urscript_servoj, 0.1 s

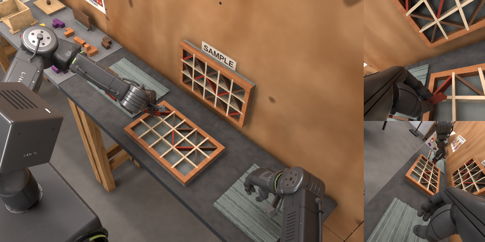R joints 96 64 -97 95 123 -65 -57, 500 -253 130, 0 0 -100, 17 99 0, 14, tips 13 26 104, 20 53 105, 5 53 105, -9 33 55, -17 33 50. L joints 106 42 -121 114 53 -80 118, 535 203 69, 7 0 -100, -80 -60 -5, 1, tips 11 -31 105, 20 -43 106, 5 -46 105, -9 -35 47, -18 -35 43. Torso joints 703. Base. Camera 41 -435 995, 45 45 -78, 71 -70 0
servoj([1.6757, 1.1243, -1.6920, 1.6662, 2.1402, -1.1408, -0.9866]) # right
rq_move(211) # right
set_thumb([0.013, 0.026, 0.104]) # right
set_index([0.020, 0.053, 0.105]) # right
set_middle([0.005, 0.053, 0.105]) # right
set_ring([-0.009, 0.033, 0.055]) # right
set_little([-0.017, 0.033, 0.050]) # right
servoj([1.8469, 0.7282, -2.1156, 1.9945, 0.9243, -1.3921, 2.0642]) # left
rq_move(252) # left
set_thumb([0.011, -0.031, 0.105]) # left
set_index([0.020, -0.043, 0.106]) # left
set_middle([0.005, -0.046, 0.105]) # left
set_ring([-0.009, -0.035, 0.047]) # left
set_little([-0.018, -0.035, 0.043]) # left
set_torso([0.703])
set_base([0.000, 0.000, 0.0000])

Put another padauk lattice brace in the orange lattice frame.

servoj([1.6778, 1.1252, -1.6910, 1.6679, 2.1410, -1.1422, -0.9847]) # right
rq_move(210) # right
set_index([0.019, 0.052, 0.105]) # right
set_little([-0.018, 0.033, 0.050]) # right
servoj([1.8851, 0.4846, -2.1930, 1.9181, 1.0661, -1.4361, 2.3397]) # left
rq_move(255) # left
set_thumb([0.015, -0.048, 0.099]) # left
set_index([0.019, -0.038, 0.103]) # left
set_middle([0.005, -0.041, 0.102]) # left
set_ring([-0.008, -0.035, 0.048]) # left
set_little([-0.018, -0.034, 0.044]) # left
set_torso([0.702])
